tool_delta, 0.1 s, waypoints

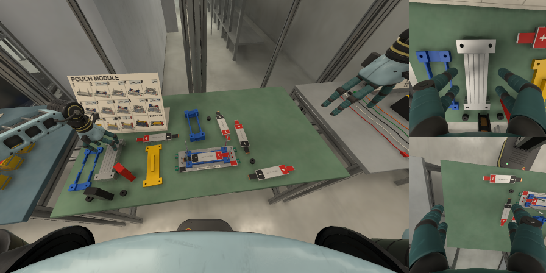R 440 280 322, 0 100 0, -97 0 -25, 112, tips 19 -66 131, 19 66 131, -19 66 131, -19 -66 131. L -454 538 330, 0 100 0, 99 0 11, 68, tips 19 42 131, 19 -42 131, -19 -42 131, -19 42 131. Base. Head 0 54. Camera 621, 0 81 58, 100 0 0

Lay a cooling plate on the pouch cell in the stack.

R500499500499500500500t500500500i500500500m500500500r500500500 L500497502501501499501t500500500i500500500m500500500r500500500 B500500500 E503499
